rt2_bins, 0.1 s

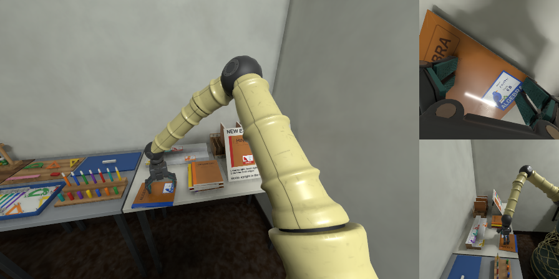R 756 -105 11, 0 0 -100, -15 -99 0, 112. Base. Head -29 28. Camera 129 -45 607, 77 -43 -47, -48 -88 0

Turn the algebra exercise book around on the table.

0 128 132 128 128 128 154 0 128 128 128 128 128
